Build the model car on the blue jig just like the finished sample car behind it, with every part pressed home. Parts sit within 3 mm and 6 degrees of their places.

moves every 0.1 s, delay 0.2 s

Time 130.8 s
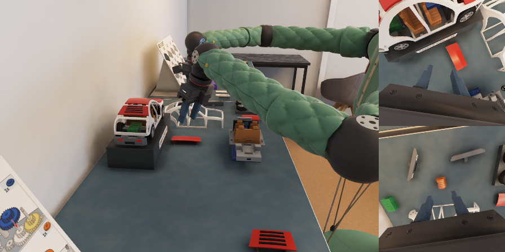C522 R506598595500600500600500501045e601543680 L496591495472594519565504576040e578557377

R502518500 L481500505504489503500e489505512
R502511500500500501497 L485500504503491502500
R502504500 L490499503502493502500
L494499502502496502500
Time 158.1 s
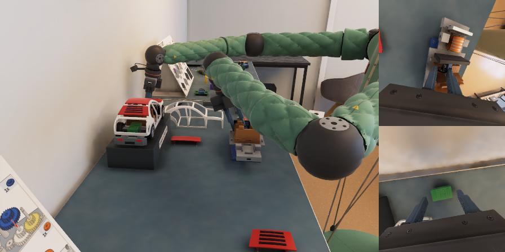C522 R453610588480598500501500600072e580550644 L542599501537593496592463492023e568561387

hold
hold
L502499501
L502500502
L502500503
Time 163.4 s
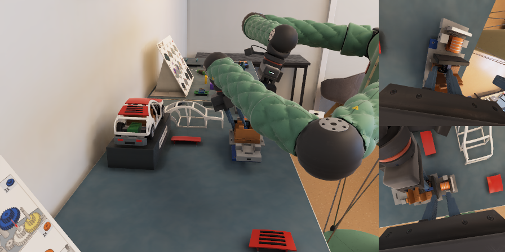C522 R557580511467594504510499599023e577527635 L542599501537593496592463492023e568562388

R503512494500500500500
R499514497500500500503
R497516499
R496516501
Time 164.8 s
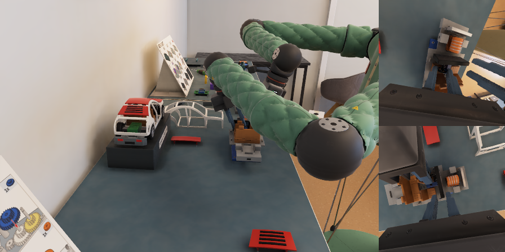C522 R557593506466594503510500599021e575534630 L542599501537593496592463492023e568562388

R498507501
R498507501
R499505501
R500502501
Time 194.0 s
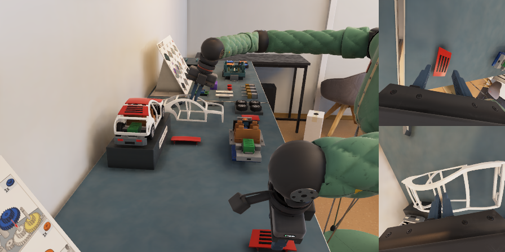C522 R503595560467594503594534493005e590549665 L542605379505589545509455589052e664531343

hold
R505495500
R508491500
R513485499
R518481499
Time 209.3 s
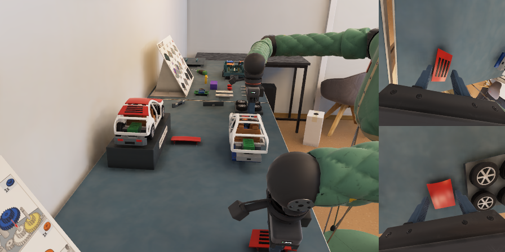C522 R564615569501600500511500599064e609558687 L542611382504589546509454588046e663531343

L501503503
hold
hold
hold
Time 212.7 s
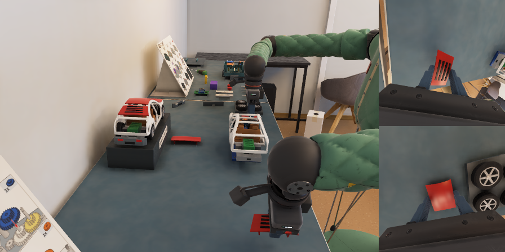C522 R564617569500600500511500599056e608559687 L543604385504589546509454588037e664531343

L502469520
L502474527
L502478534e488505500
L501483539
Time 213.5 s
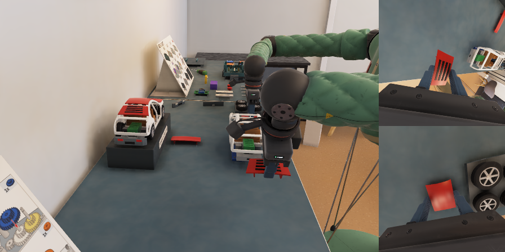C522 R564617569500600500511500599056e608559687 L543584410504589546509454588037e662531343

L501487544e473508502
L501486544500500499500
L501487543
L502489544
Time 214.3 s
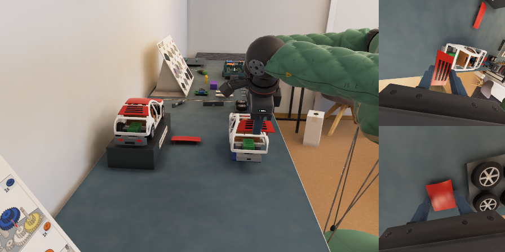C522 R564617569500600500511500599056e608558687 L543575447505589546509454588037e642535345

L503499528
L504500528
L505501527
L504502527
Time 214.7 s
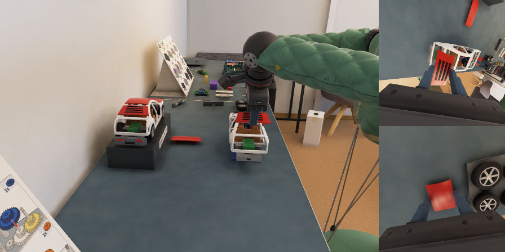C522 R564617569500600500511500599056e608558687 L543575459505589546509454588037e633537347

L504502527
L504503523
L503504516
L503506510
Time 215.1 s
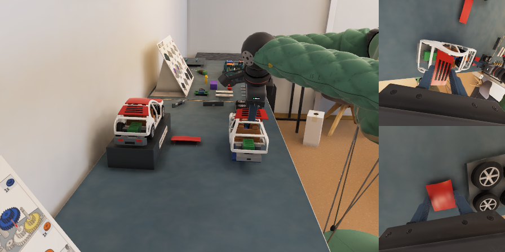C522 R564617569500600500511500599056e608558687 L544576471505589546509454588037e624538350

L503508505
L502508502
L501508501
hold
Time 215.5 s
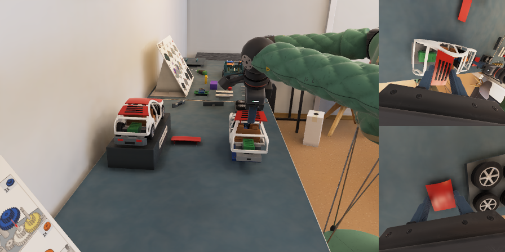C522 R564617569500600500511500599056e608558687 L545580474505589546509454588037e621539351

hold
hold
L502500500501499501500
L501502499
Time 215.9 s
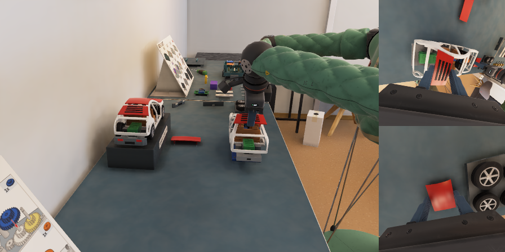C522 R564617569500600500511500599056e608558687 L545582474505589546509454588037e621540351

L501503499
L501503500500500501500
L501504501
L501504501
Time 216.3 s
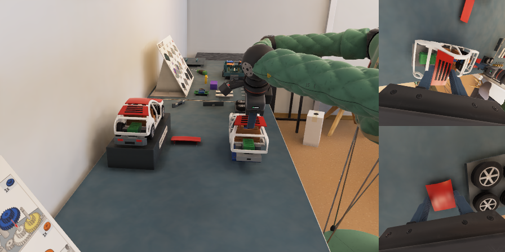C522 R565617569500600500511500599056e608558687 L545584474504588547509453588037e622539350

L501504501
L501504501
L501504501
L501504501
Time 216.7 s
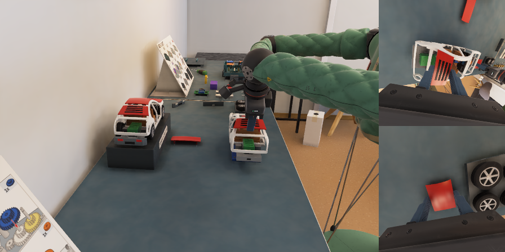C522 R564617569500600500511500599056e608558687 L545586474504588547509453588037e623539350

hold
hold
hold
L502499500
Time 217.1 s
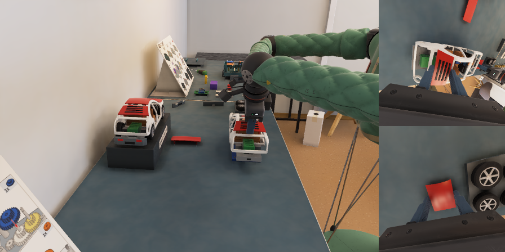C522 R564617569500600500511500599056e608558687 L545588474504588547509453588037e622539350

L502500500
hold
L501500501499500500500
L501501501
L501502501
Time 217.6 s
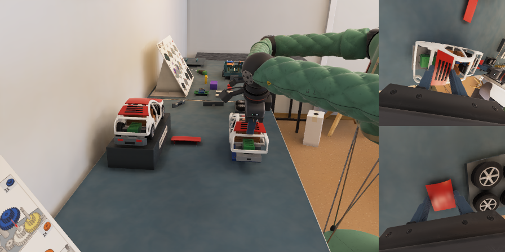C522 R564617569500600500511500599056e608558687 L545588474504588547509453588037e623539350

L502503501
L502504502
hold
hold
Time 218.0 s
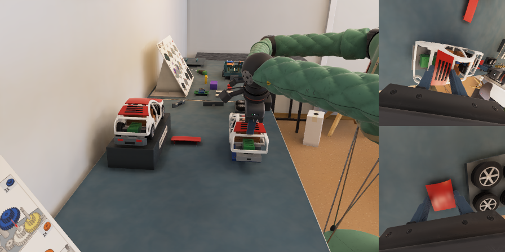C522 R565617569500600500511500599056e608558687 L545588474504588547509453588037e622539350

L502503501
L502502501
L502501500
L502500500
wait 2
L502500500500500500514
L502500500500500500505
hold
L501500500
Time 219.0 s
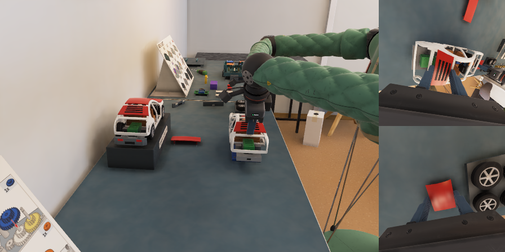C522 R564617569500600500511500599056e608558687 L545588474503588547509453588037e623539350

hold
hold
hold
hold
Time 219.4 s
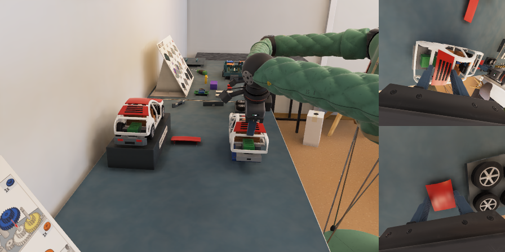C522 R564617569500600500511500599056e608558687 L545589474504588547508453588042e623539350

L501498501
L501495500
L501493498
L502493497
L502495499
L501497500
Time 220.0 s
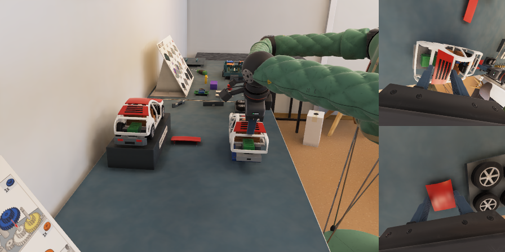C522 R564617569500600500511500599056e608558687 L545587473504588547509453588042e623539350

L501498501499500500487
L501498500
L501497500
hold
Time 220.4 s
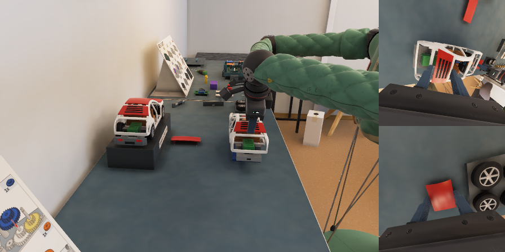C522 R564617569500600500511500599056e608558687 L545587473504589546508454588040e623539350

hold
L501498501500500500479
hold
hold
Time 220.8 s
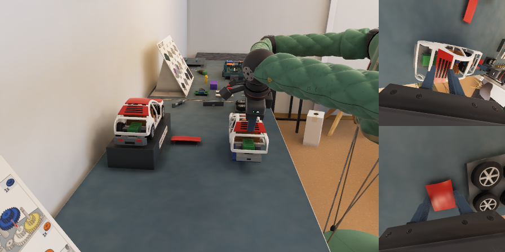C522 R564617569500600500511500599056e608558687 L545586473504589546508454588019e623539350

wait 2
L502499501
L502500501
L501501502
L501502503
L502502503
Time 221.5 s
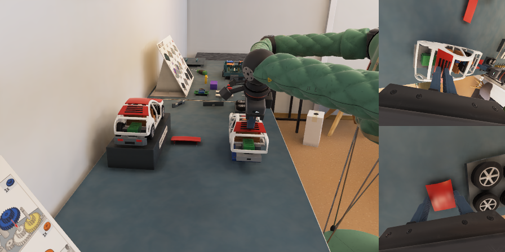C522 R564617569500600500511500599056e608558687 L545586473504589546508454588007e623539350

L502502503
L501503503
L501505503
hold
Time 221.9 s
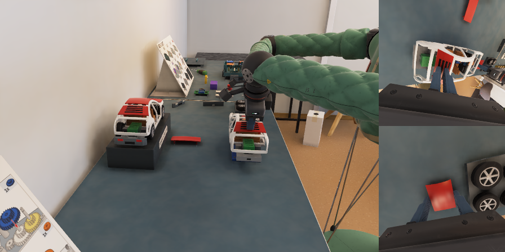C522 R564617569500600500511500599056e608558687 L545588474504589546508454588007e622539350

hold
hold
R501496501 L501501502
R501494501 L501497500500500500506
R501492500 L500493498
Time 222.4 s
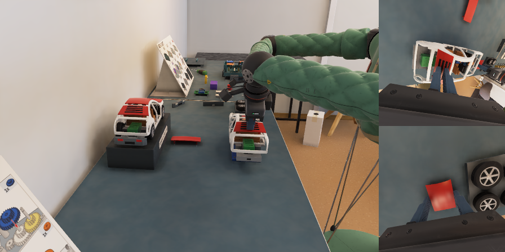C522 R565617569500600500511500599056e608558687 L545588474504588546508453588007e622539350

R502491500 L499488495500500501509
R502489499 L496482493
R502486498 L493478492499500500507
R501480496 L487479493497500500500
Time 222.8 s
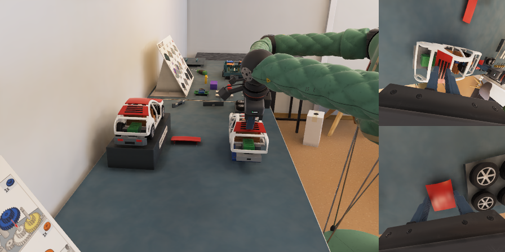C522 R564614569500600500511500599056e608557687 L544586473504588547509453588016e623539350

R500474495 L480484494494500500507
R500469494 L473490495490500501500
R500467494 L468495496487499501510
R500467492 L462497497484499502500
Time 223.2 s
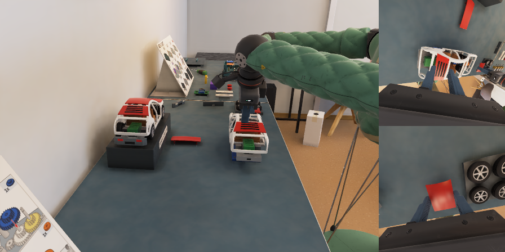C522 R564606567500600500511500599056e607553686 L538578469504590543509457590030e619540351

R500470490 L458497497483500502509
R499473487 L455496496482500502500e446506530
R498475484 L455496495481499502508
R497479480 L456494494481499503500
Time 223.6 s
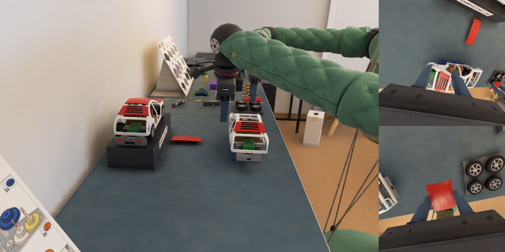C522 R564593563500600500511500599056e603546683 L522576467502597523509477597049e601545360

R495479476 L460495497482500502505
R494485470e479489472 L470497497486500502500
R493488465 L476497498489500502500
R493490463 L484497497492500501500
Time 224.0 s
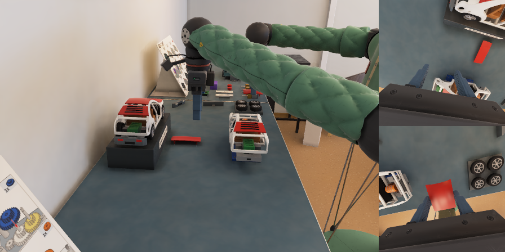C522 R562584555500600500511500599056e597541675 L503575465500600497508503600062e583545371

R493491463 L490497499495500501500
R493491463499500501500 L495498500497500501500
R493491463 L500498501498500501505
R492491463
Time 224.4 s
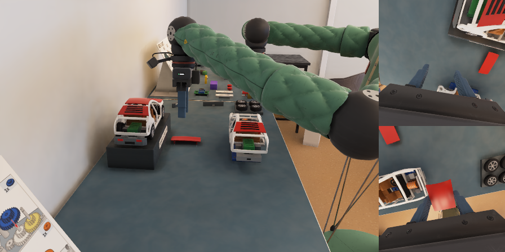C522 R558580539501600501511499599056e587536661 L495575464499599485508515599062e576546378

R492492463 L502498501500500500500
R492492462 L501499501500500500497
R492492462
R492492464
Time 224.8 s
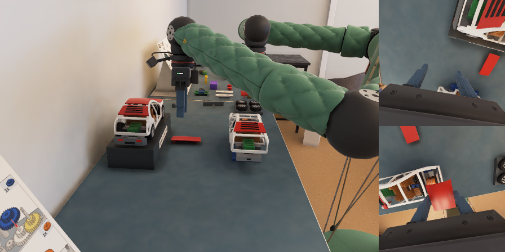C522 R554577523500600500511500599056e580534645 L494575464498599484508516598067e575546378

R493494467
R495496470 L502497501
R496499474
R496501477
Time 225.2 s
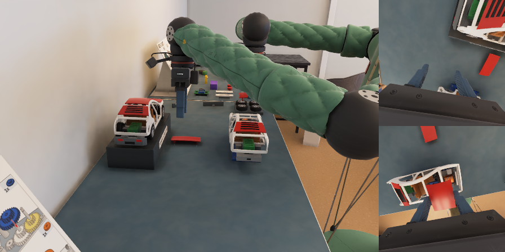C522 R550574507500600500511500599056e575532630 L494575464498599484508516598064e575546378

R497503477
R497504478
R497505479
R498505485
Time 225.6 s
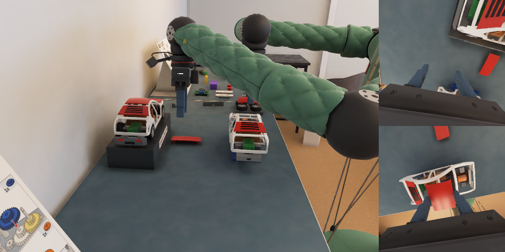C522 R548575496500600500511500599056e572532619 L494575464498599484508516598064e575546378

R500506491
R501507497
R502508499
R502508500
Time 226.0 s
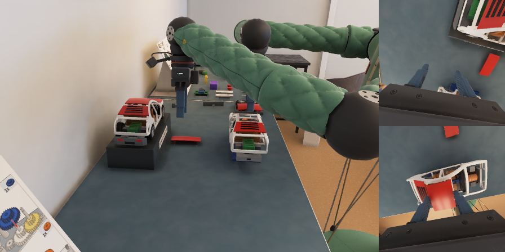C522 R547578488500600500511500599056e571533612 L494575464498599484508516598064e575546378

R501507500
R501504501
hold
hold
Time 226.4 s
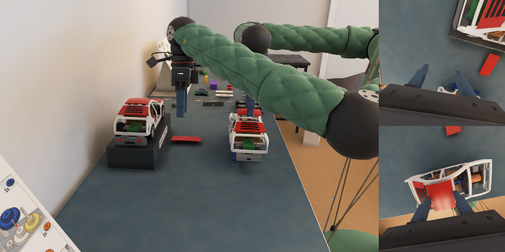C522 R547582488500600500511500599056e571535612 L494575464498599484508516598064e575546378

hold
R501500500
R501502500500499501500
R501503501
R501502501
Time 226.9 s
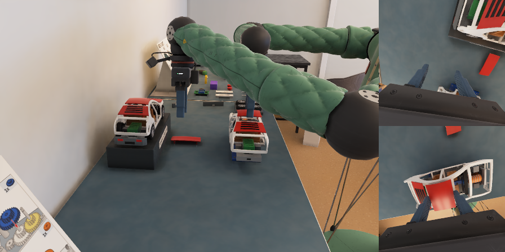C522 R547583488500600500511500599056e571536612 L494575464498599484508516598064e575546378

R501502501
R502503500
R502503500
R501502501
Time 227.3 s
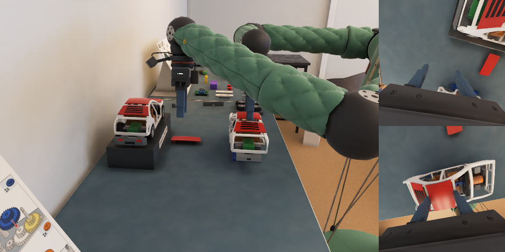C522 R546585488499600500510500600056e571536612 L494575464498599484508516598064e575546378

R501503501
R501504501
R501505501
hold
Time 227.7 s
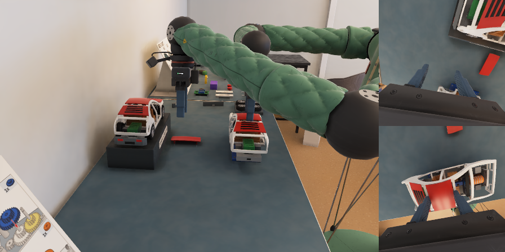C522 R547586488499600500510500600056e571537612 L494575464498599484508516598064e575546378

R501503501
R501502501
R501500501
R501499501
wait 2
R501499501500500500514
R501499501500500500505
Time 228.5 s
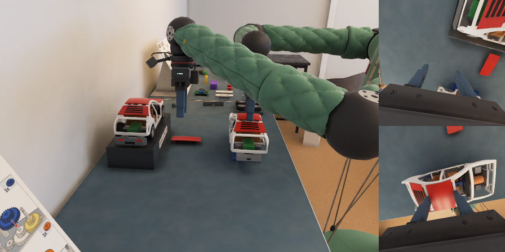C522 R547586488499600500510500600056e571537612 L494575464498599484508516598064e575546378

hold
hold
hold
hold
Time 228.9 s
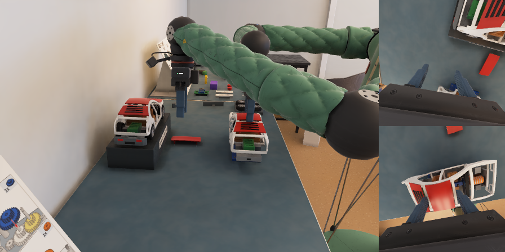C522 R546586488500600500510500600061e571537612 L494575464498599484508516598064e575546378

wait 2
R501496501
R501493501
R502491500
R502492500500500500479
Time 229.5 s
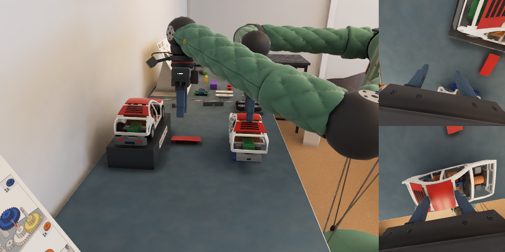C522 R546585488499600500510500600061e571537612 L494575464498599484508516598064e575546378

R501494500
R501495501
hold
hold
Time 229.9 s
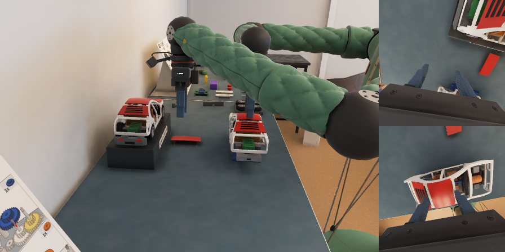C522 R546583488500600500510500600055e571535612 L494575464498599484508516598064e575546378

R501499500500500501474
hold
hold
R502498501
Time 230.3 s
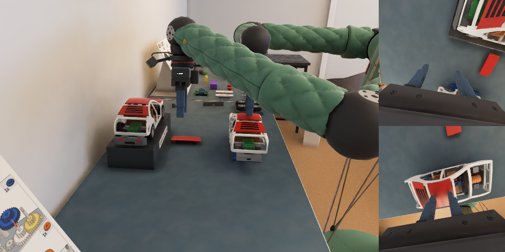C522 R546582488499600500510500600019e571535612 L494575464498599484508516598064e575546378

R502498501500500500494
hold
R501499501
R501501501
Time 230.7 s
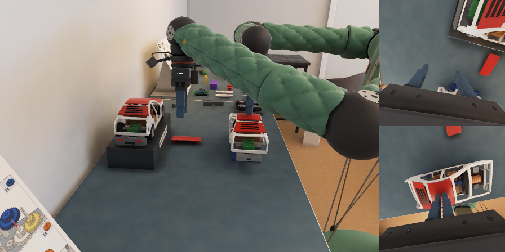C522 R546582488499600500510500600006e571535612 L494575464498599484508516598064e575546378

R501502501
R502503500
R502503500
R501504501
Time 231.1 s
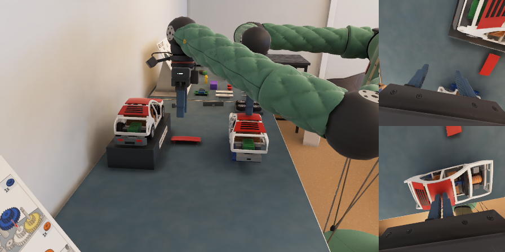C522 R546583488499600500510500600006e571535612 L494575464498599484508516598064e575546378

R501505501
hold
R501506501
hold
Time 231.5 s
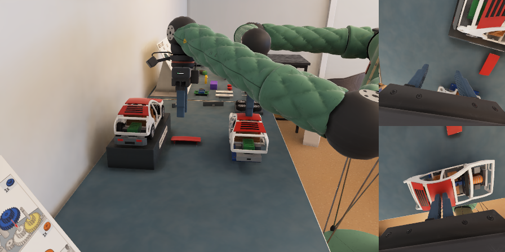C522 R546584488499600500510500600006e571536612 L495575464498599484508516598064e575546378

hold
R501502501
R501498501500500500503
R501493502
R502487503500500500508
R504481505
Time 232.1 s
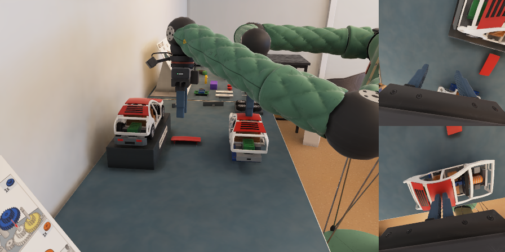C522 R546584488499600500510500600006e571536612 L494575464498599484508516598064e575546379

R505478508499500500507
R505479512499501500500
R506483516499503499503
R507490521497505498500
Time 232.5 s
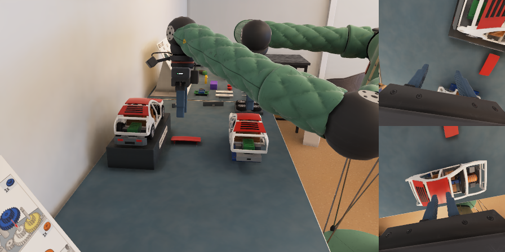C522 R547577490499600500510501600021e571532614 L494575464498599484508516598064e575546378

R507497527496507497505
R510502534495509496500
R511505539493511496505 L502498502
R511506543492512495500 L502500505
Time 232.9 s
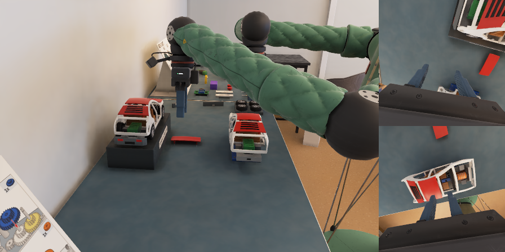C522 R549573499502600496517504598029e573533624 L494575464498599484508516598064e575546378

R512505546493513494506 L502502509
R512506548493514494500 L502505516
R512506549493513493505 L503507523
R512505548493512492500 L503509530
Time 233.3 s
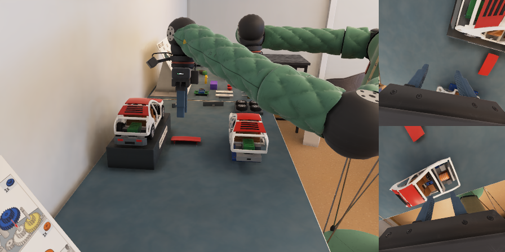C522 R553576517507599484534512593040e580541646 L495576466498599484508516598064e574546379

R512505549493513492504 L503512536e479505522
R512506548493513492500 L503515542
R512507547493512491503 L503515545
R511509548493512491500e539521542 L504517547501500500500
